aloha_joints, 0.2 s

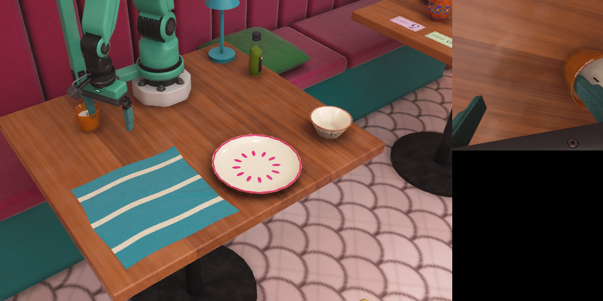R joints 64 6 145 31 0, 108 -218 801, -2 4 -100, -90 -44 0, 110. Camera 1139 -616 1578, -62 46 -64, 60 80 1
[1.111, 0.106, 2.538, 0.540, 0.001, 1.00]

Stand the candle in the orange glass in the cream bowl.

[1.111, 0.106, 2.538, 0.541, 0.001, 0.84]
